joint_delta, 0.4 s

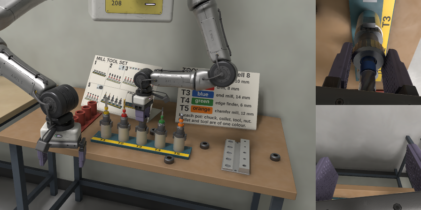R joints 56 46 -89 92 64 -67 66, 481 -271 240, 1 0 -100, -25 -97 0, 94. L joints 29 19 -127 116 12 -84 -5, 25 65 144, 0 0 -100, 77 -63 0, 42. Torso joints 702. Base. Camera 1295 -259 736, -89 27 -38, 27 96 6

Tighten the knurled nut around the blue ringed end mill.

R500500500501500500500500 L406555617503455479734515 B500500500
